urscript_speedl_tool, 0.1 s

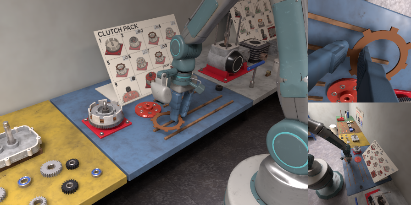R 79 544 793, -8 99 -7, -76 -11 -65, 21. Base. Camera 584, 1 52 85, 100 -1 0

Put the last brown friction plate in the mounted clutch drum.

speedl(in_tool([-0.146, 0.133, -0.124, 0.13, -0.02, 0.00]), a=5)
rq_move(221)
set_base([0.000, 0.000, 0.00])
